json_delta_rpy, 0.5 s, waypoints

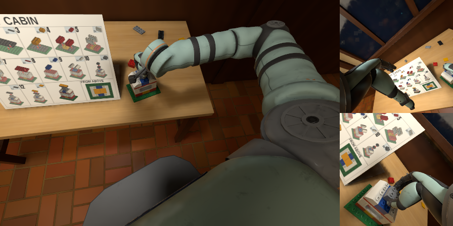R 512 -167 818, 8 1 -100, 100 -5 8, 26, tips 12 20 104, 17 59 105, 4 59 105. L 467 3 1178, 0 0 -100, -100 0 0, 81, tips 13 10 103, 18 -89 104, 3 -90 105. Base. Head -30 55. Camera 159 -37 1271, 31 -29 -91, -49 -87 11

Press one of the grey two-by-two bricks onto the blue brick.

{"right": {"position": {"x": -0.2, "y": -0.9, "z": -5.1}, "rotation": {"roll": 0.0, "pitch": 0.1, "yaw": 0.0}, "grip": 0.14, "thumb": {"thumb_x": 3.0, "thumb_y": 21.0, "thumb_z": -6.0}, "index": {"index_x": 0.0, "index_y": -13.1, "index_z": -4.0}, "middle": {"middle_x": -1.0, "middle_y": -7.1, "middle_z": -2.0}}, "left": {"position": {"x": 0.5, "y": -0.2, "z": -0.2}, "rotation": {"roll": 0.0, "pitch": 0.1, "yaw": 0.0}}, "base": {"forward": -0.2, "left": 0.1, "turn_left": 0.0}, "head": {"pan": 0.1, "tilt": -0.1}}
